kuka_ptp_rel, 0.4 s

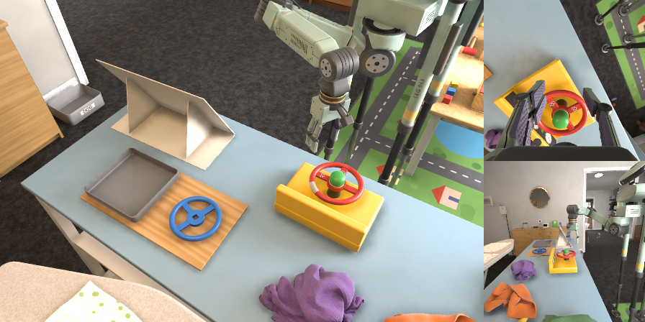R joints 58 110 -73 124 -63 92 2, 586 61 171, 0 0 -100, -93 37 0, 63. Torso joints 615. Base. Camera 1264 410 890, -48 -48 -74, -69 73 -2

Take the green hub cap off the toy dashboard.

PTP_REL {A1 -13.40, A2 0.62, A3 -3.75, A4 -7.74, A5 -1.78, A6 0.34, A7 37.25}
